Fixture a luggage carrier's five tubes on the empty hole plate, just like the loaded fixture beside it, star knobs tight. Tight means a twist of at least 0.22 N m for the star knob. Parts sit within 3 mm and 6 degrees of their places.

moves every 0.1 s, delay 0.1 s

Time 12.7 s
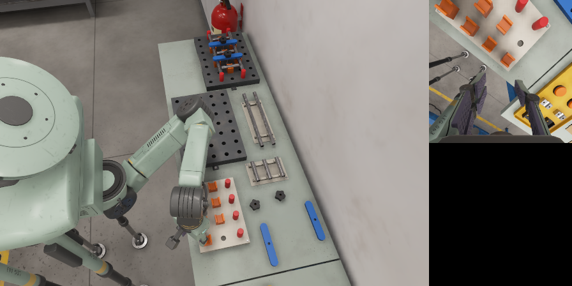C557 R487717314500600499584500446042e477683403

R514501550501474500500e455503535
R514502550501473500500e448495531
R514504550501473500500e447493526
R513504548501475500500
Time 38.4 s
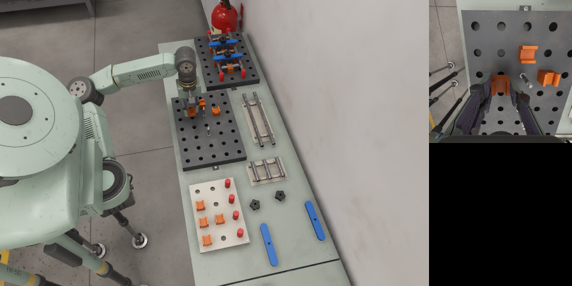C557 R477729437500600500598500520029e391689421

R500501500
hold
R500500500
hold
R500501500
R500503500
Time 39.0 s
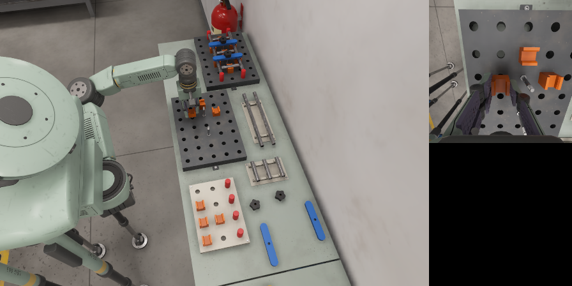C557 R477731437500600500598500520029e390690421

R500505500
R500505500
R500505500
R500505500
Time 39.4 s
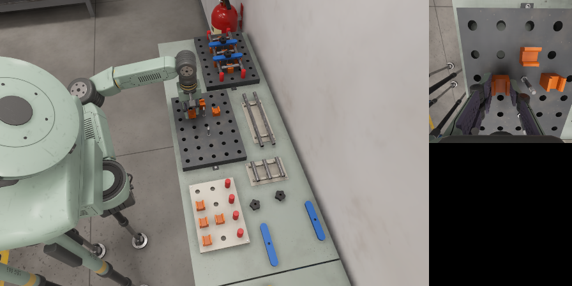C557 R477733437500600500598500520029e390691421

R500505500
R500506500
R500506500
R500504500
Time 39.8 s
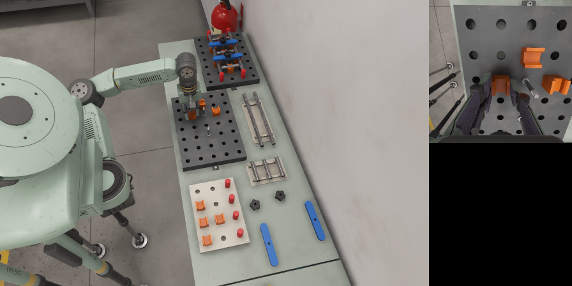C557 R477735437500600500598500520029e390692422

hold
hold
R500501500500500500512
hold
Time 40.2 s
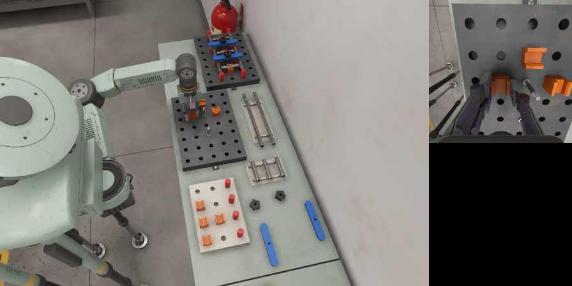C557 R477736437500600500598500520031e390692422

hold
hold
hold
hold
R500494500
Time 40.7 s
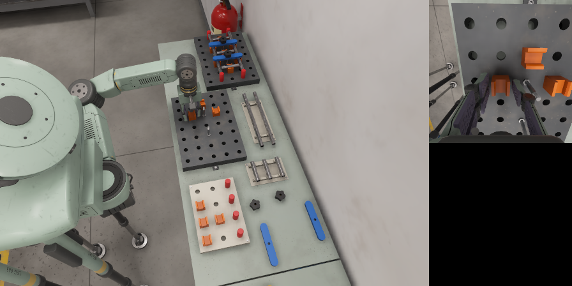C557 R477736437500600500598500520041e390692422

R500487499
R501480496
R501477491
R502479478
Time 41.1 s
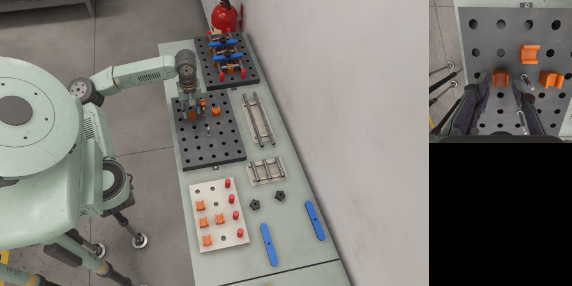C557 R478728435500600500598500520041e391689421

R504483462
R506488451
R506493448
R506496445e506485496
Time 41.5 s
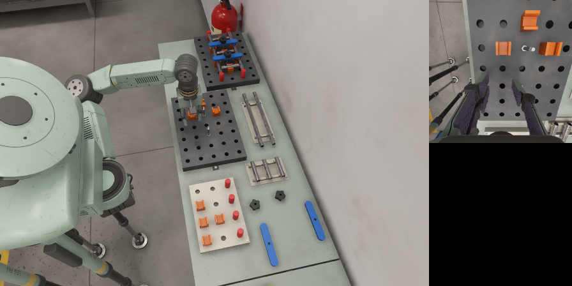C557 R479723419500600500598500520041e391684420

R506497445e510487498
R506499445e518500506
R506501445e522501507
R507502444e525495504
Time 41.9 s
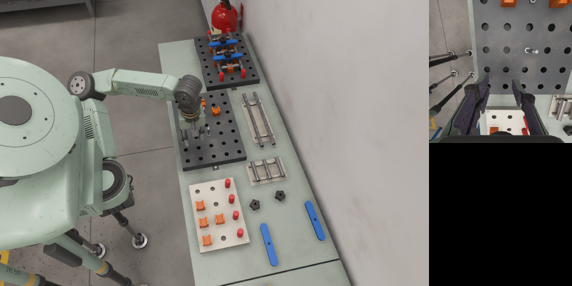C557 R482722392500600501598500520041e398680420

R507502444e533499507
R506504444e538499507
R506506446e543501506
R506506445e548497501
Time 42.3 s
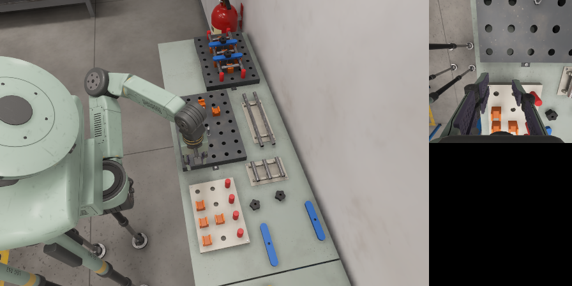C557 R485724368500600501598500520041e415678422

R506507448e551499499
R505508453e550502498
R505509461e547506496
R504510470e536504495
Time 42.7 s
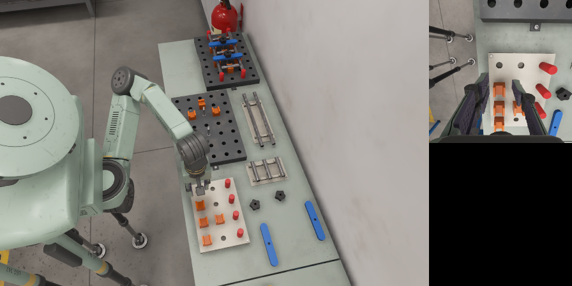C557 R487726349500600501598500520041e431677421

R503511478e524501495
R501511488e514504498
R500510496e509511502
R500506499
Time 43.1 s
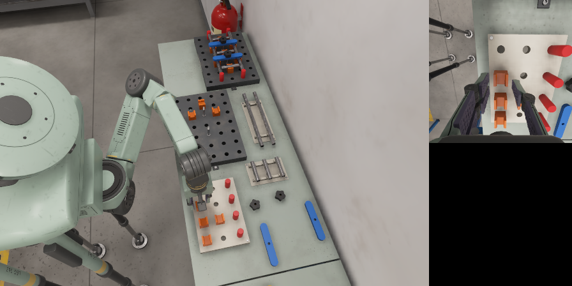C557 R488732341500600500598500520041e444680420

hold
hold
R500506500
R501512501
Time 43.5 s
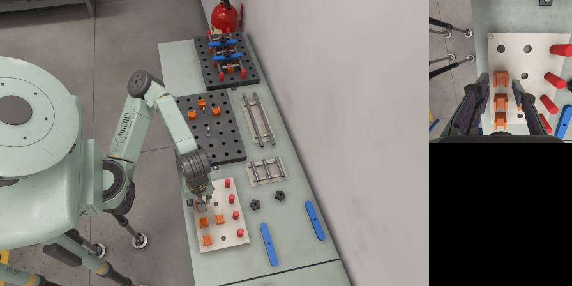C557 R488732341500600500598500520041e444681420

R501513500
R500512500
R500508500
R500505500
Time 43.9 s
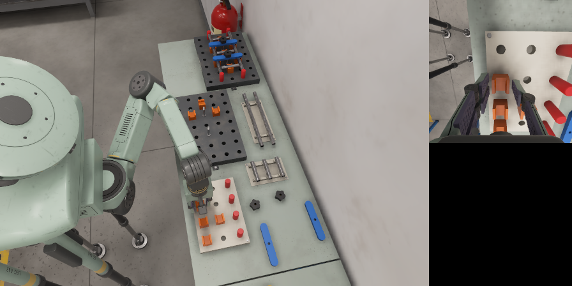C557 R488738341500600500598500520041e445683421

R500502500
hold
R500500500500500500460
hold
R500500500
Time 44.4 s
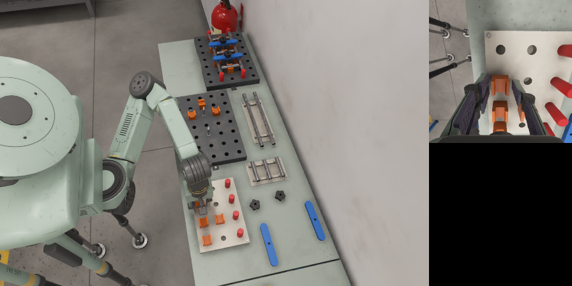C557 R488739341500600500598500520041e445683421

hold
hold
hold
hold
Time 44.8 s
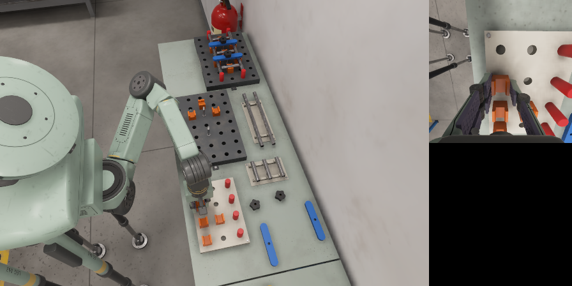C557 R488739341500600500598500520029e445683421

hold
hold
hold
R500493500
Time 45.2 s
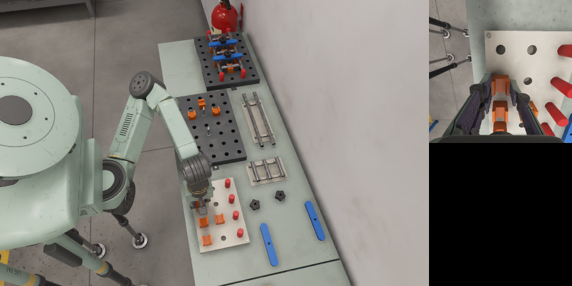C557 R488739341500600500598500520029e445683421

R500486500
R500480502
R500475505500498501500
R501475517500492501500
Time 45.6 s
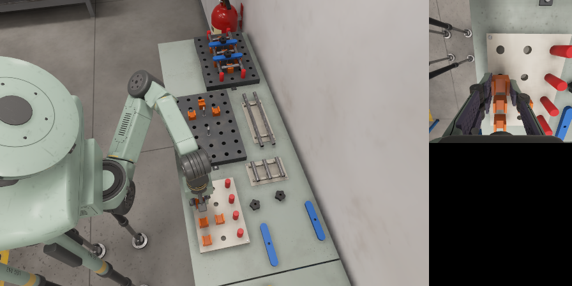C557 R488732342500600500598500520029e444681421

R502476531500484500500
R502479542500478500500
R502480549501474500500
R502483551501473500500
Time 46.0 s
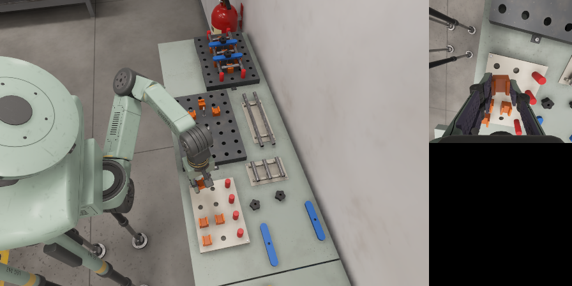C557 R489720360500600499586500550029e427680423

R502485552501473500500
R503488554501473500500
R503489555501473500500
R503491555501472501500e475494495
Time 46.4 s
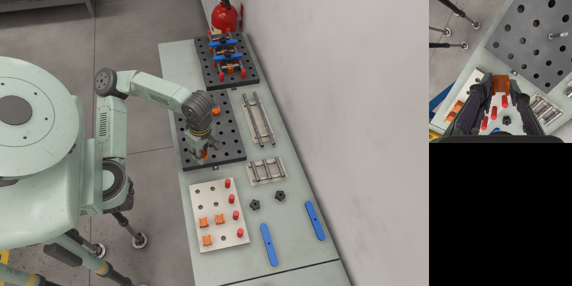C557 R490715383500600499559500580029e413680423

R503493555501472500500e479493494
R503497554501473500500
R502501555501473500500
R503507555501473500500
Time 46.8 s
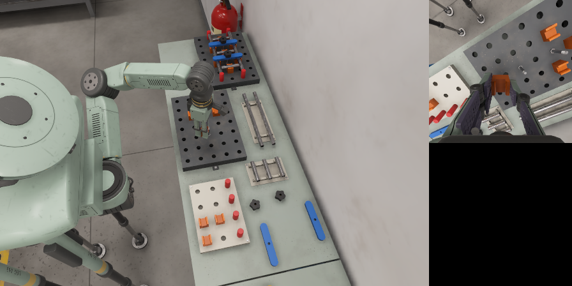C557 R491713407500600499521501598029e405679421

R503512552501474500500
R502521543501475500500
R502528531501480500500
R502529517501488500500
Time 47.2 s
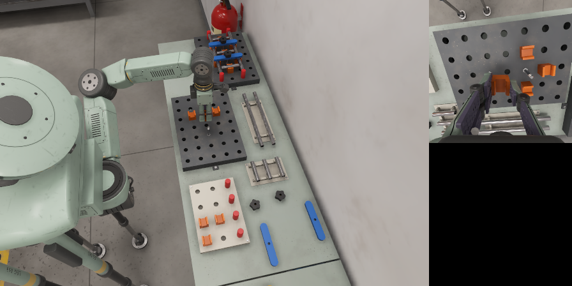C557 R492721426500600499485501599029e404681422

R501526506501494500500
R500520501
R500513500
R501507500
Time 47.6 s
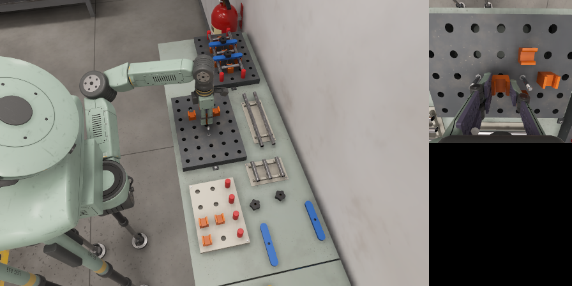C557 R492730428500600500480500598029e403684423

hold
hold
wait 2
R500501500
R500503500
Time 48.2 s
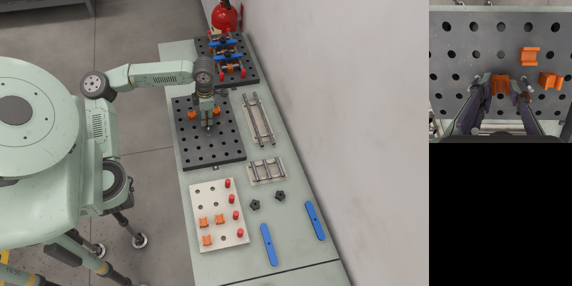C557 R492731427500600500480500598029e403685423

R500505500
R500505500
R500505500
R500506500
